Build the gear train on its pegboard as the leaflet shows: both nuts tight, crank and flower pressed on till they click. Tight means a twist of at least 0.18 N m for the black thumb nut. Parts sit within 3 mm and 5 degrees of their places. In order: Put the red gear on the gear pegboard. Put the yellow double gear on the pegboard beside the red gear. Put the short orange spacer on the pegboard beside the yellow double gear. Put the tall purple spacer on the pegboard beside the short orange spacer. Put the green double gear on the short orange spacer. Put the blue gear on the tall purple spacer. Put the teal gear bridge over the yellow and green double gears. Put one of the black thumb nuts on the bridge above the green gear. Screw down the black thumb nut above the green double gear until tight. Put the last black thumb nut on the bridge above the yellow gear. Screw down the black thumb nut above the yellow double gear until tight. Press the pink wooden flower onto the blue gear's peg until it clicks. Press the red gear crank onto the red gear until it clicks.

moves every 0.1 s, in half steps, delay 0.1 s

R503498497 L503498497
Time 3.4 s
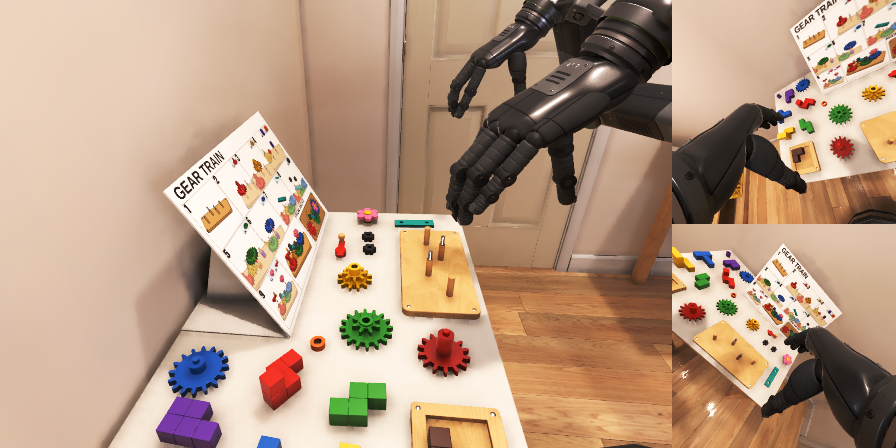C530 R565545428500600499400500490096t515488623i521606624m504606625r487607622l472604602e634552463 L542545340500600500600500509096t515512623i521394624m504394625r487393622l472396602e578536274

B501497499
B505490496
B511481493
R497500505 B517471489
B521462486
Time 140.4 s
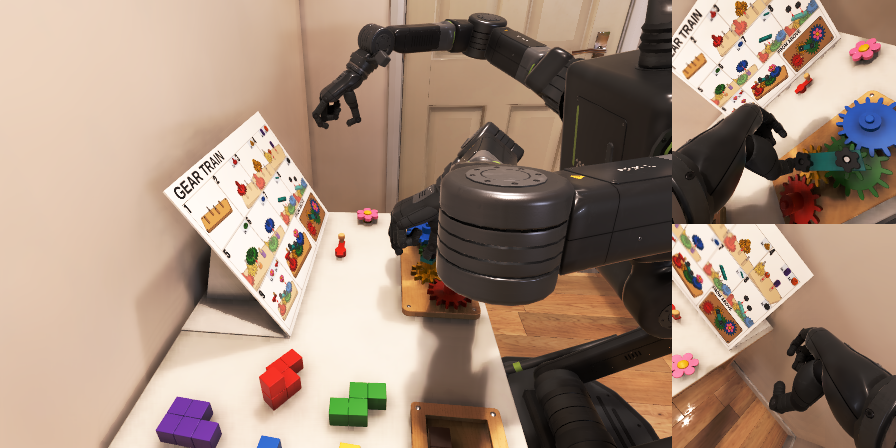C530 R496572495500600499403499476029t516517607i516577608m506544574r490540566l479539560e593525530 L528600399501600500597499477021t510478624i515429625m506456574r490460566l478461560e531541319

L516500526t508499500e491496533
L524498520t508503501
L529498510t506506501
L530500499t503508501
L530502489t501510502
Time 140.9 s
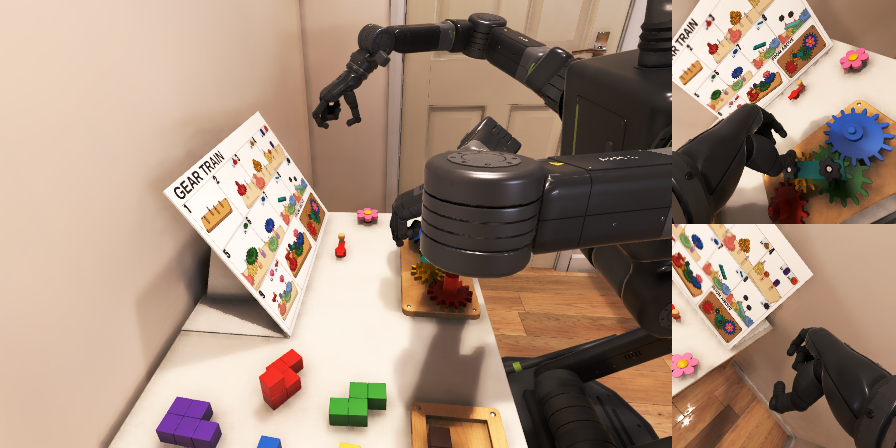C530 R496572496500600499403499476029t516517607i516577608m506544574r490540566l479539560e593525531 L531600405500600500597500477012t519469623i515429625m506456574r490460566l478461560e529541326

L524500478t498510502
L516500472t495510501
L505500471t494508501
L496500473t493504500
L485500479t494500500
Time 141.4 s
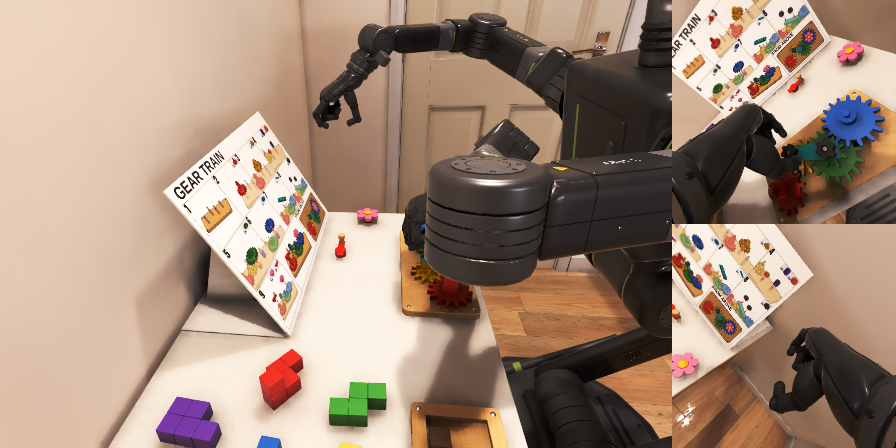C530 R496572495500600499403499476029t516517607i516577608m506544574r490540566l479539560e593525530 L535600401500600500597500477025t519482625i515429625m506456574r490460566l478461560e530542323

L480500488t498496499
L478498498t500494499
L477498506t501493499e500492500
L483498517t502493499
L489496524t504491499
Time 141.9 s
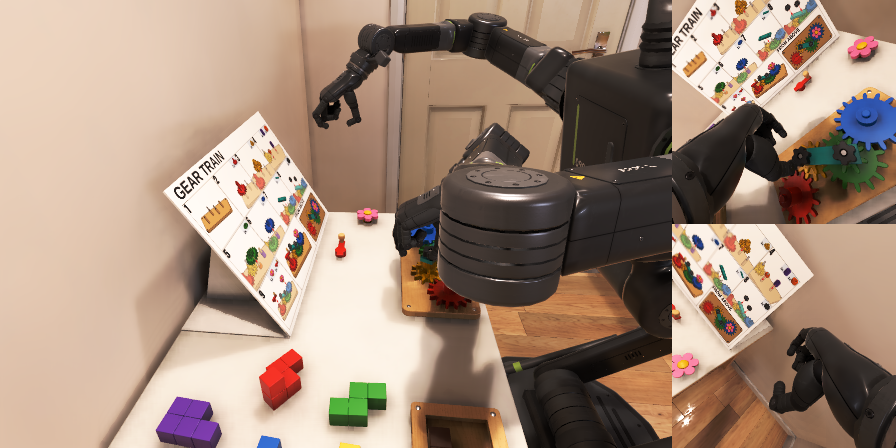C530 R496572495500600499403499476029t516517607i516577608m506544574r490540566l479539560e593525530 L530600398501600500597499477026t512483624i515429625m506456574r490460566l478461560e531541318

L500494528t508491500
L511494530t511493500
L519488526t511499501
L516480520t509505501
L527480496t503507501i500499500
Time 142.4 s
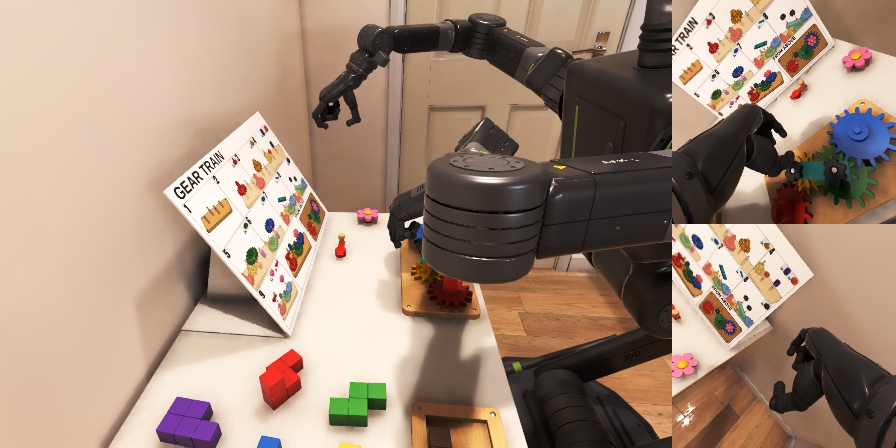C530 R496572496500600499403499476029t516517607i516577608m506544574r490540566l479539560e593525531 L530599405501600500597499477013t516470623i515429625m506456574r490460566l478461560e529541325

L551488464t498506501
L549496458500494500500t496504501e504494492
L525498477500484500500
L506498495500484500500t498501500
hold
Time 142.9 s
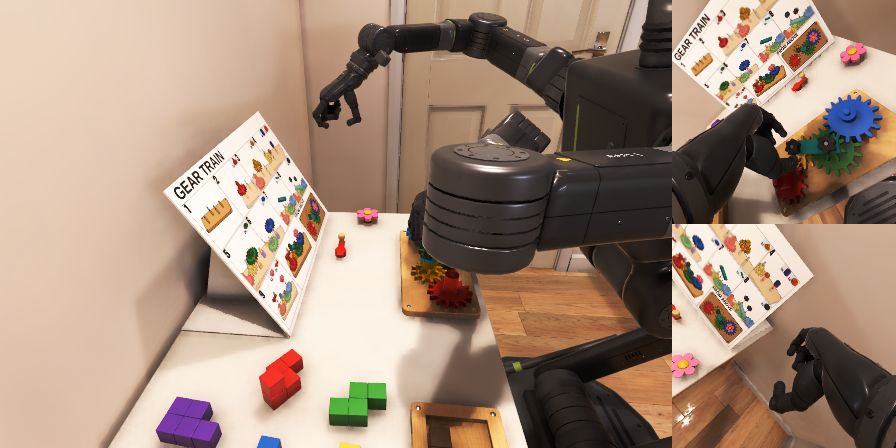C530 R496572495500600499403499476029t516517607i516577608m506544574r490540566l479539560e593525530 L538597400500600500598500482021t516478625i515428625m506456574r490460566l478461560e529539325

hold
hold
hold
hold
L502508499500506500500
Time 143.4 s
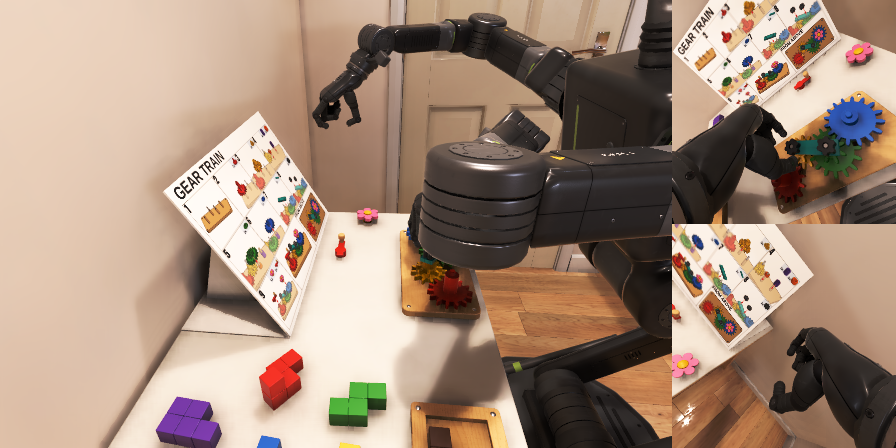C530 R496572495500600499403499476029t516517607i516577608m506544574r490540566l479539560e593525530 L538597400500600500599500485022t515479624i515428625m506456574r490460566l478461560e529539326

L502518499500512500500t500497500i500502500
L500514497t500495500i500504500
L500506497500504500500i500504500
L502502499t500495500i500504500
L502502499t500496500i500504500
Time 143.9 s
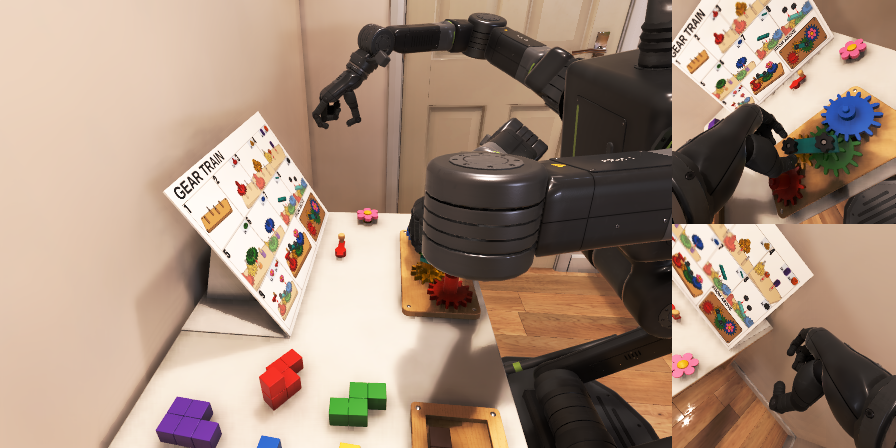C530 R496572495500600499403499476029t516517607i516577608m506544574r490540566l479539560e593525530 L538600400501600500598499480016t516475624i515431625m506456574r490460566l478461560e529541324

Lt500496500i500504500
Lt500496500i500504500
Lt499496500i499499500
Lt501486496i502514496m500500499r500500499l501500499
Lt503472488i505529488m500500497r500500497l501500497
Lt505462480i508539479
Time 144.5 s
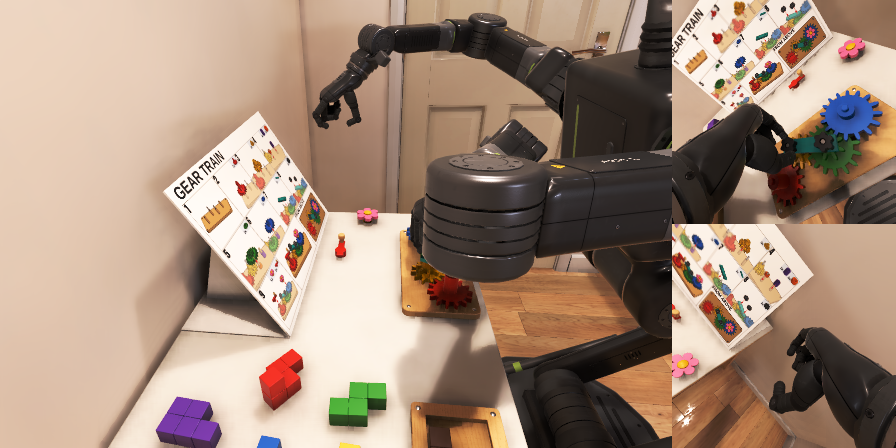C530 R496572495500600499403499476029t516517607i516577608m506544574r490540566l479539560e593525530 L538600400501600500598499480009t516469624i515434625m506456573r490460566l479461559e529541324

L502498499500504500500i508538480m500500497r500500497
L502498499500524500500t505462481i508538480m500500497r500500497l501500498
L502498499500544500500m500500497l501500498
L502498499503554500500t504462481m500500497r500500497l500500498e522490438
L500498500503558500500m500500497r500500497l500500498
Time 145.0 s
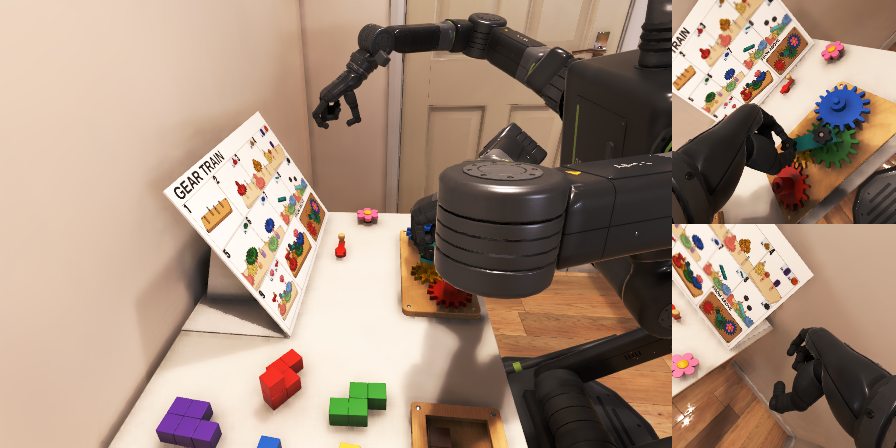C530 R496572495500600499403499476029t516517607i516577608m506544574r490540566l479539560e593525530 L538600400501600499591499459007t516468624i515435625m507456569r490460561l479461555e531541319

L500498500500558500500
L500498500500556500500m500500497r500499497l500499498
L500500500502558499500
L502500499502556499500e522484467
L500498500502556499500m500499498r500499499l500499499
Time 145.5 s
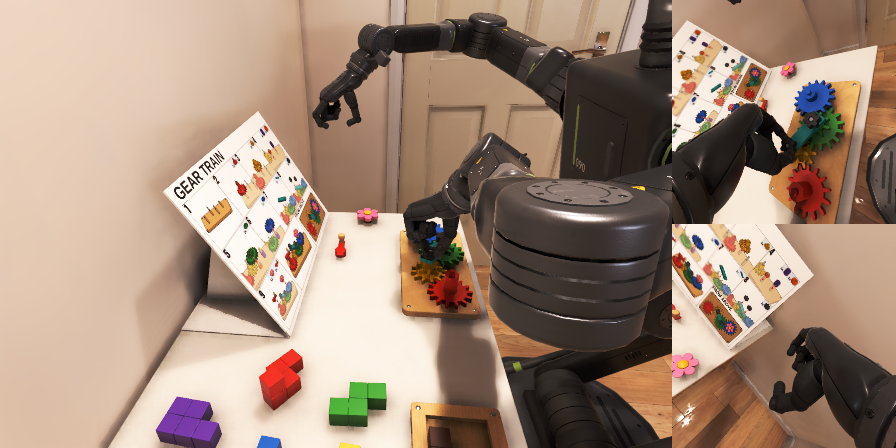C530 R496572495500600499403499476029t516517607i516577608m506544574r490540566l479539560e593525530 L538600401501600500557499418007t515468624i515436625m507456564r490459557l479460552e537539304

L501500502502558499500
L501498502503558500500
L502498499501558502500r499499499l500499499
L503500500500558500500
L501500502500556500500
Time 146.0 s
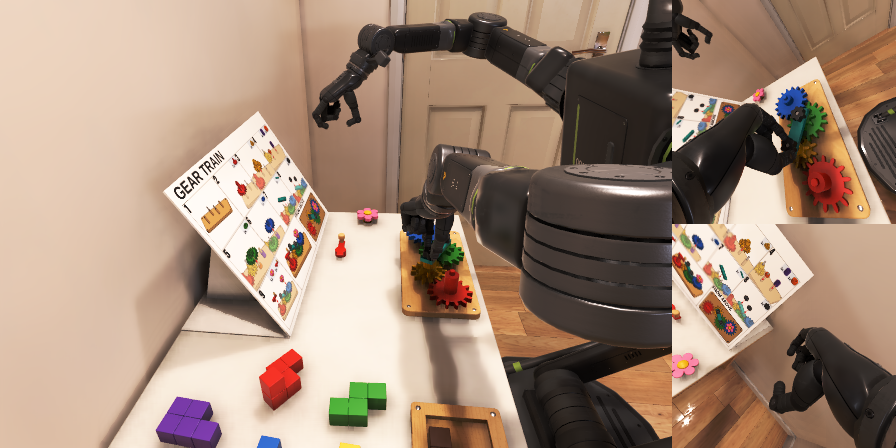C530 R496572495500600499403499476029t516517607i516577608m506544574r490540566l479539560e593525530 L538600401500600500508500400008t516468624i515436625m507455563r490458556l478458551e541534300

L503498500500558500500
L503500500500558500500
L504500502502558499500
L504500499500560497500
L504500499499560498500e479522538
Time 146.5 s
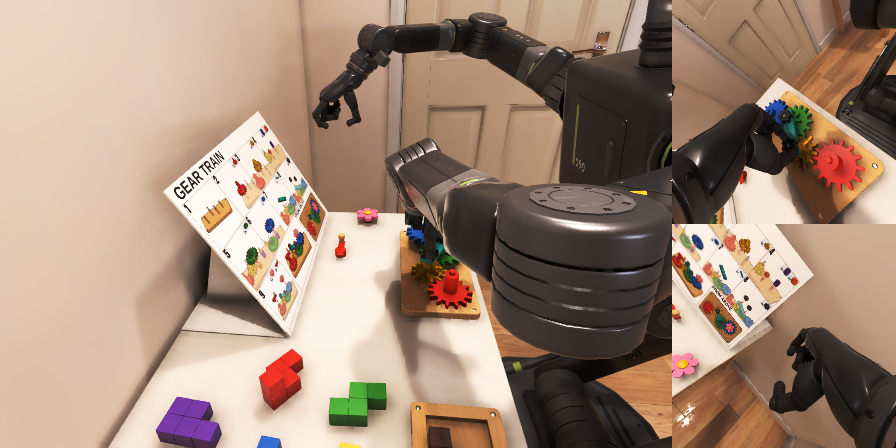C530 R496572495500600499403499476029t516517607i516577608m506544574r490540566l479539560e593525530 L538600401500600501457500410008t519469624i515436625m507455563r490458556l478458551e538540304

L507500499500558500500
L507500499500558500500t498462480r500499500
L507500497499558498500
L507500497499544498500t495462480
L507500497499530498500t493463481e490500526
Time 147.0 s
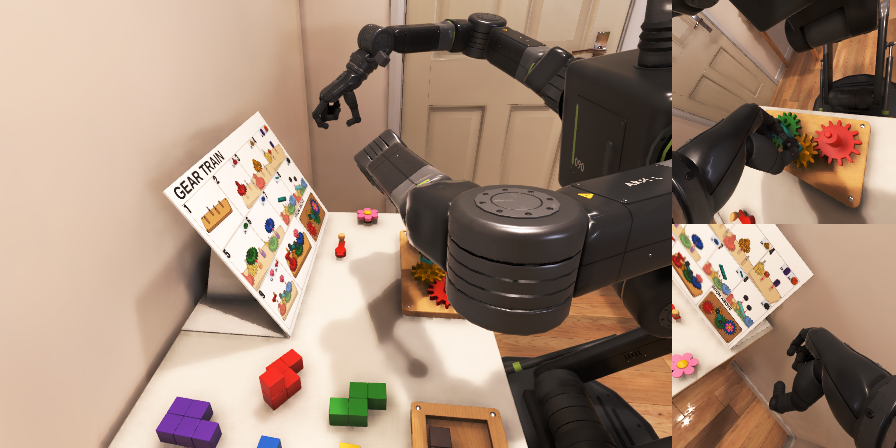C530 R496572496500600499403499476029t516517607i516577608m506544574r490540566l479539560e593525531 L538600402500600501418501442007t524468624i515436625m507455563r490457556l478458551e533545314

L509500495497524500500
L508500494498522501500
L502498499500496500500
Lt490463481i507538480
L503498497
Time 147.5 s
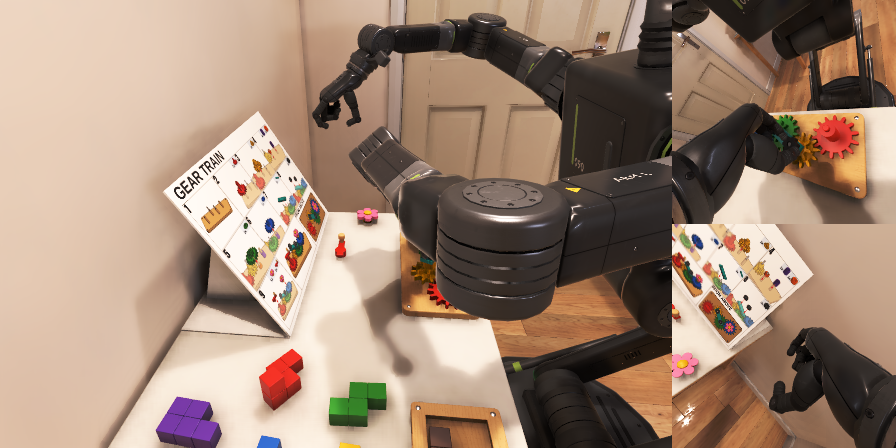C530 R496572495500600499403499476029t516517607i516577608m506544574r490540566l479539560e593525531 L538600402500600501414501449007t524467624i515436625m507455563r490457556l478458551e531545317

L503498497
Lt490463481i508539479
Lt492473488i505529487
Lt497492498i502509498
L503496497t500501500i500499500
Li499499500
Lt499501500i500498500
